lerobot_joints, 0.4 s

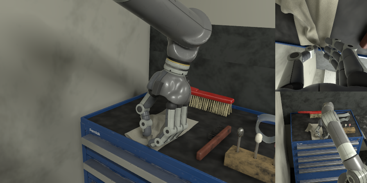R joints 63 56 -36 72 16 89 48, 188 -623 1000, 19 17 -97, -98 1 -19, 19, tips 0 -22 176, 30 20 178, 0 20 178, -30 20 178. Torso joints 843. Camera -162 -140 1321, 61 -72 -32, -76 -65 1
{"j1.pos": 63.0, "j2.pos": 55.7, "j3.pos": -36.3, "j4.pos": 72.4, "j5.pos": 16.1, "j6.pos": 89.2, "j7.pos": 47.6, "grip.pos": 12, "thumb_x.pos": 0.0, "thumb_y.pos": -22.1, "thumb_z.pos": 175.6, "index_x.pos": 30.3, "index_y.pos": 19.7, "index_z.pos": 177.7, "middle_x.pos": 0.0, "middle_y.pos": 20.0, "middle_z.pos": 178.0, "ring_x.pos": -30.3, "ring_y.pos": 19.9, "ring_z.pos": 177.8, "t1.pos": 842.6}

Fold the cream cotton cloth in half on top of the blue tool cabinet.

{"j1.pos": 58.5, "j2.pos": 54.1, "j3.pos": -39.8, "j4.pos": 73.6, "j5.pos": 12.9, "j6.pos": 86.9, "j7.pos": 51.2, "grip.pos": 19, "thumb_x.pos": 0.0, "thumb_y.pos": -27.1, "thumb_z.pos": 175.6, "index_x.pos": 30.3, "index_y.pos": 24.7, "index_z.pos": 177.7, "middle_x.pos": 0.0, "middle_y.pos": 25.0, "middle_z.pos": 178.0, "ring_x.pos": -30.3, "ring_y.pos": 24.9, "ring_z.pos": 177.8, "t1.pos": 842.6}
